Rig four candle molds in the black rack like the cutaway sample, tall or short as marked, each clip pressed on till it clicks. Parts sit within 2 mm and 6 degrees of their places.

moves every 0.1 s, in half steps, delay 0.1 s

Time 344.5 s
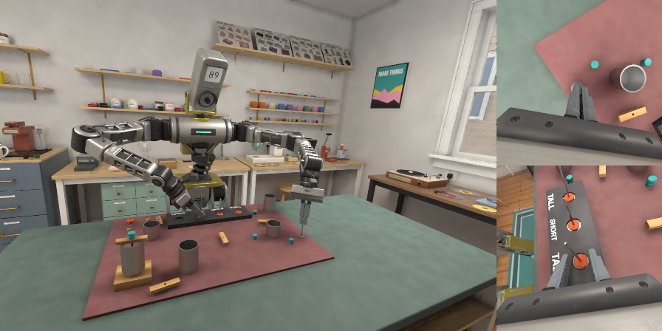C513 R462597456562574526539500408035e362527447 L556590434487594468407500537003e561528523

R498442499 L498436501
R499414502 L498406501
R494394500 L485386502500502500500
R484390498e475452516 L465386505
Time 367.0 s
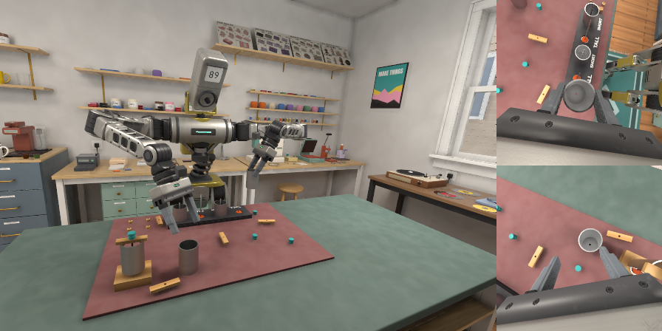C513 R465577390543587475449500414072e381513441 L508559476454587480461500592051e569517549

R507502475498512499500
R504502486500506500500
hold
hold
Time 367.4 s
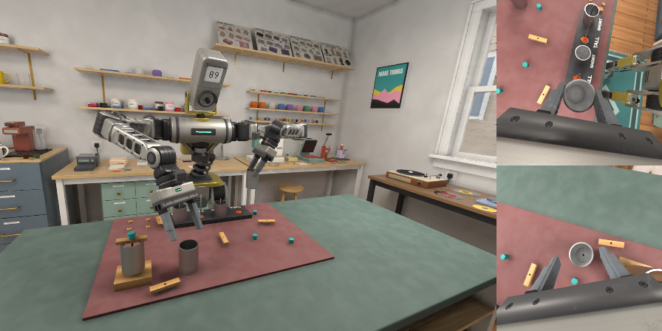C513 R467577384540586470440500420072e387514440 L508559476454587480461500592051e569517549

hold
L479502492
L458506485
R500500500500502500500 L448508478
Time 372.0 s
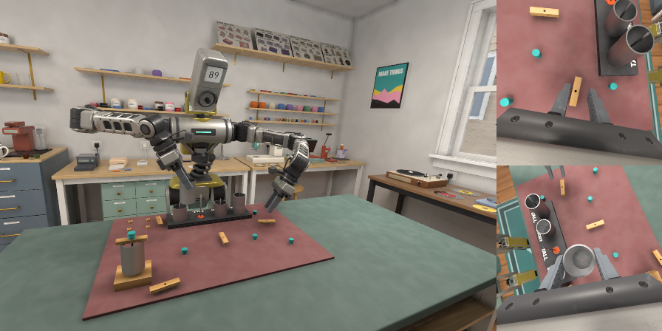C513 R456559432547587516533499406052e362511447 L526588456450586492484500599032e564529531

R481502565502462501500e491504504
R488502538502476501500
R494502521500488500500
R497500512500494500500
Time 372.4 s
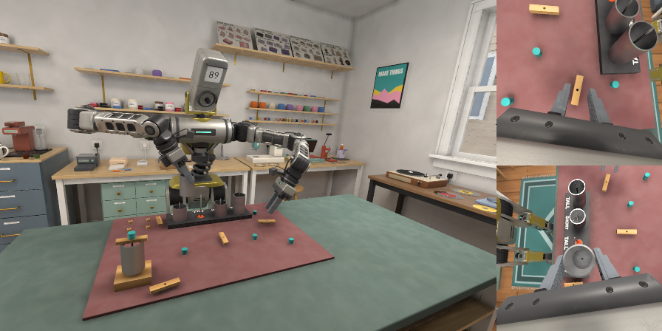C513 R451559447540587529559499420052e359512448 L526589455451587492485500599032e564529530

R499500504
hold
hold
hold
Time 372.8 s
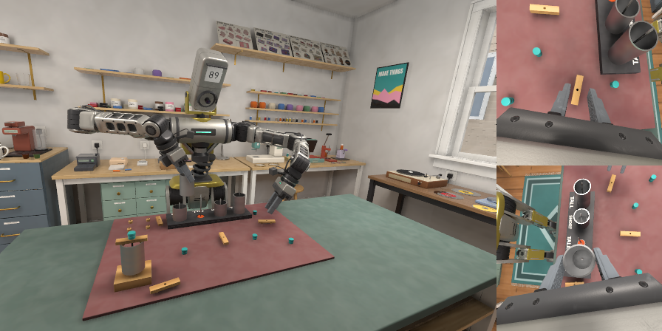C513 R451559448539587530562499421052e359512449 L526589455451587492485500599032e564529530

R517502515
R536506528
R548506537
R548506537
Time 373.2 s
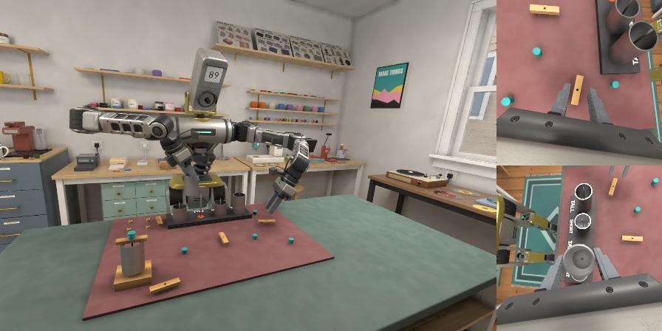C513 R457560453539587530562500421052e364511446 L526589455451587492485500599032e564529530

R534504528
R517502513
R507506504
R502512501
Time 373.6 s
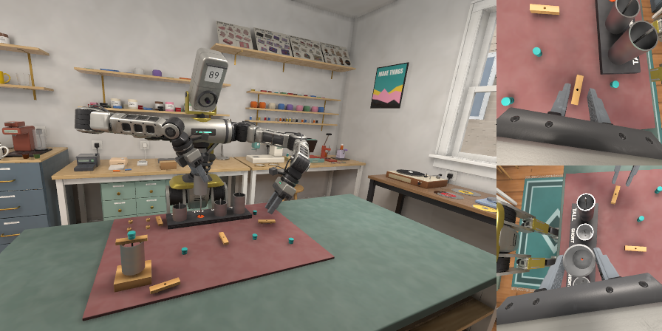C513 R462561457539587530562499421052e368511445 L526589455451587492485500599032e564529530

R500520500
R498528499 L500504500
R498542501 L496516499
R500554500e503516497 L490528497e496506491
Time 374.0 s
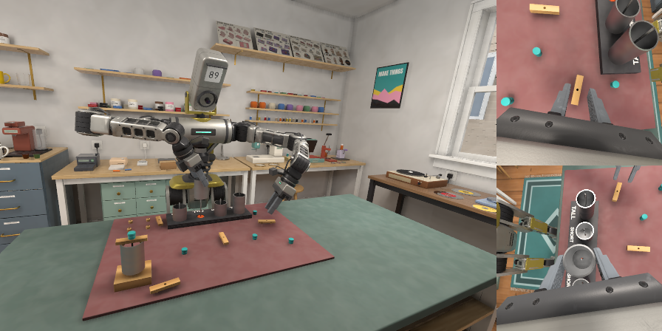C513 R462567457540587530562499421052e368514444 L526590455451587492485500599032e564530530

R500562500 L490538497e496506493
R500562500 L492538498
R498556499 L494532500
R498546499 L498520499
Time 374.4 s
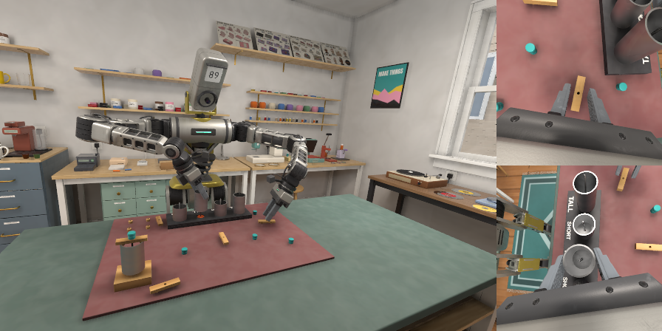C513 R462579457539587530562500421052e369517444 L524597455451587492485500599032e563531528

R498530499 L500512500
R500516500 L500508500
R500506500
R500502500
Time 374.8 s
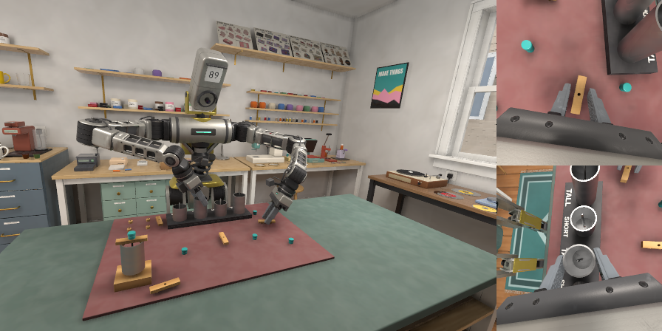C513 R462584457540587530562499421052e370521443 L524600455451587492485500599032e563533528

L500500500500500500478
hold
hold
hold
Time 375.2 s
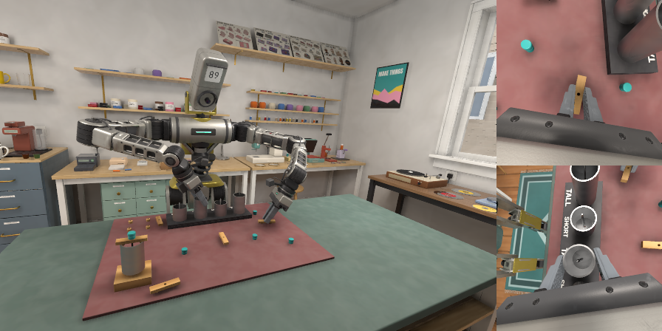C513 R462584457540587530562499421052e370521443 L524600455451587492485500599016e563533528

hold
L500498500500500500494
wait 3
R500502500502500501515
R500502500502500501508
R500500500500500500500
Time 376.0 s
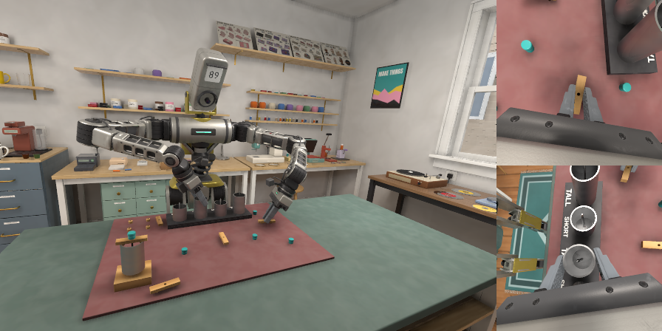C513 R462585457540587531562500421060e369521443 L524599455451587492485500599016e563533528

hold
R502488501 L500488500
R500468500 L500466500
R492444498500500500506 L500434500
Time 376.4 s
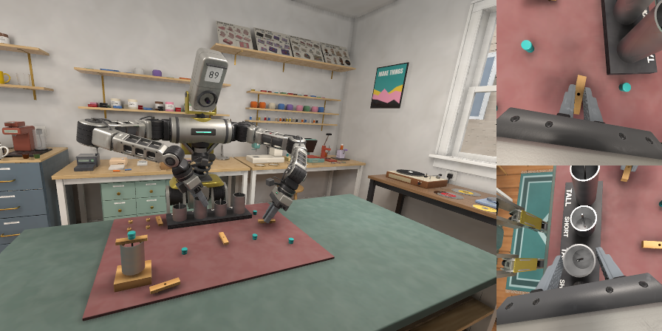C513 R462584457540587531561500421060e369521443 L524599455451587492485500599016e563532528

R479422492500502500500 L495402503
R456444486500506500503e453472521 L480386507500496500500
R426500476500508500500 L457388516500490500500
R405546469500510500506 L429412525501484502500
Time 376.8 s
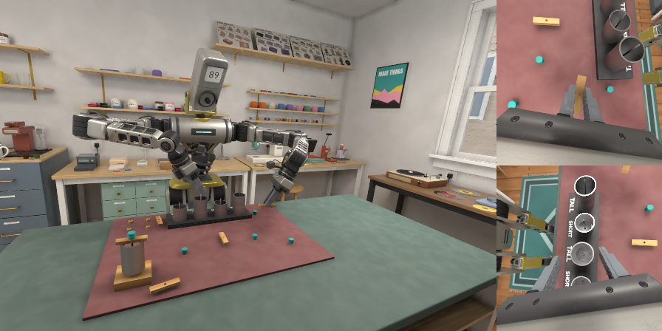C513 R457571455540587529560499420069e363515446 L523580455451587491483501599016e565525530

R398562465502510501500 L405448533501478502500e506468518
R401562468502510501506 L391480538500476500500
R409556470499510502500 L392500540500478500500
R426544476499508502500e454508540 L410510534501482502500
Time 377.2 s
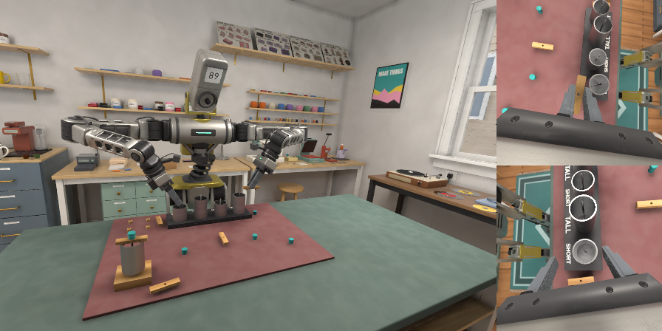C513 R436582448543586527554500416081e346521456 L504567462453587484469501595016e566518533

R451532483e473502526 L438514523501490502500
R472518489500502500500e484498514 L466514512499496502500
R485510494e494504509 L482510506
R493504496499502502505e497504503 L493506502
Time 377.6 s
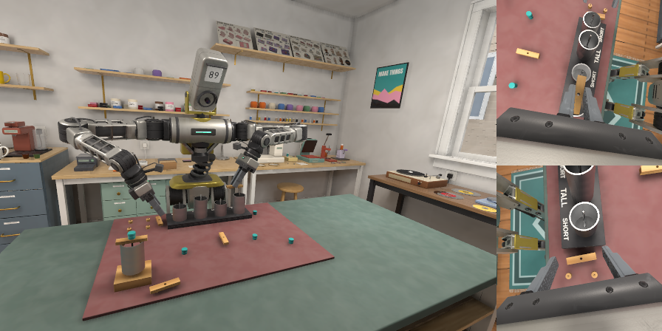C513 R425589444543586525550500414081e339523462 L490570467454586480461500592016e565517531

Re500502500 L498502501
R500500500500500500500
R500500500498500499497
R500500500
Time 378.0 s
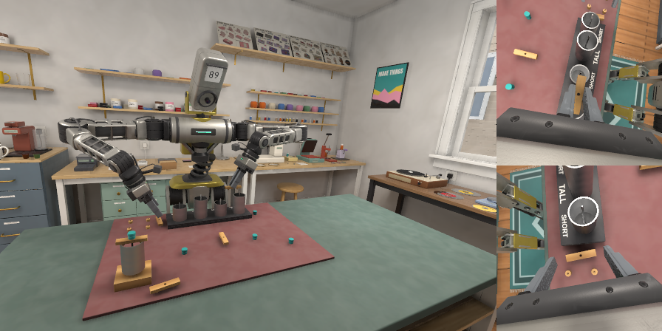C513 R424590444543587525550500413086e338523463 L489570468453586480461500592016e564517530

R500500500500500500500
hold
hold
L481500493
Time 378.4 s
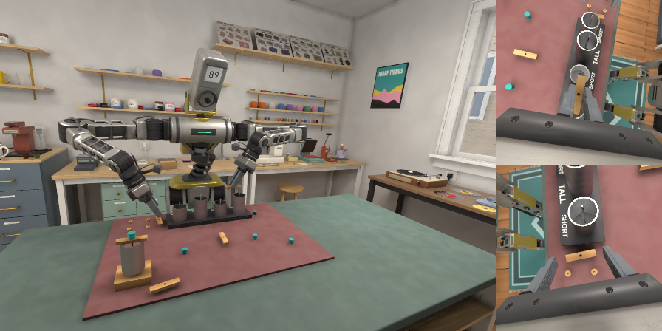C513 R424590444543587524550500413083e338523463 L489570467454586480461500592016e564517530

L463502484500498500500
L446510478
L444520477
L463534484
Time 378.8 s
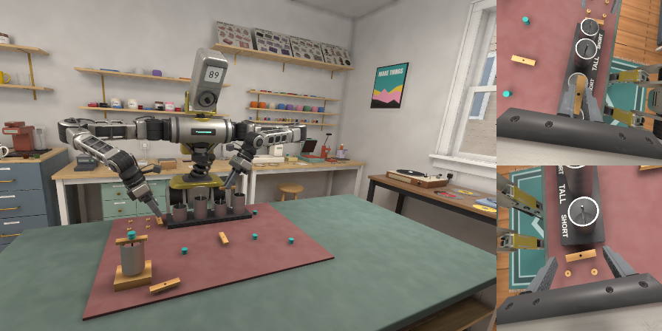C513 R424590444543587525550500413083e338523463 L480572464454586480460500592016e560518520

L487540495
L500532500
L502520501
L500514500
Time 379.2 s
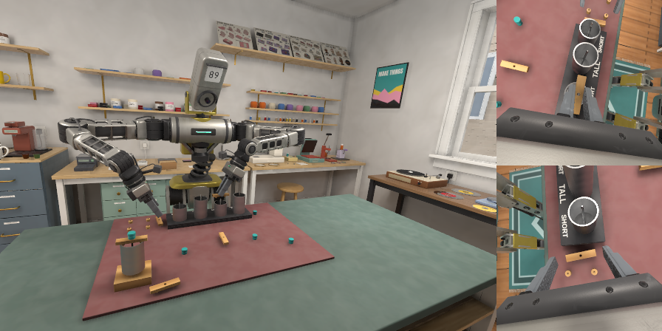C513 R424590444543587525550500413083e338523463 L477579463454586480460500592016e559521518

R500504500 L500512500
R505522503 L500512500
R508540508 L500512500
R509544506 L500514500
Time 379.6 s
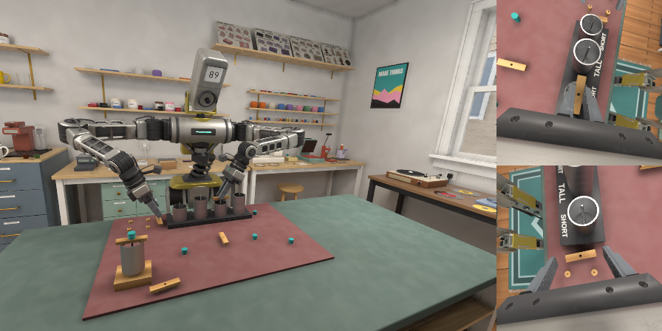C513 R424592444543587524550500413083e339524462 L477581463454586480460500592016e559522518

R505538503 L500514500
R502526501 L500512500
R500514500 L500510500
hold
